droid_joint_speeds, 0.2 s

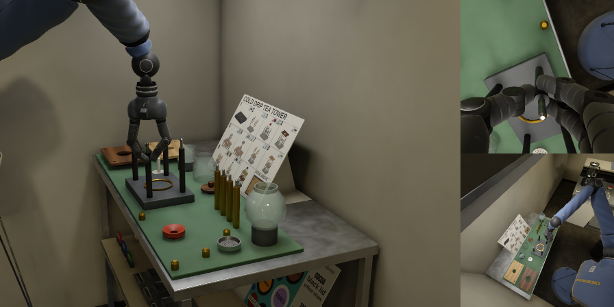R joints 126 35 -120 126 -67 19 14, 617 -149 173, 0 0 -100, -96 29 0, 1, tips 0 -13 176, 15 8 176, -15 14 177. Torso joints 601. Base. Camera 482 -1605 643, 24 92 -31, 97 -25 1

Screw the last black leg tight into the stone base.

[0.01, 0.00, -0.01, 0.00, 0.00, 0.01, 0.76, 1.00, 0.000, 0.000, 0.000, 0.000, 0.000, 0.000, 0.000, 0.000, 0.000, -0.004, 0.000, 0.000, 0.00]
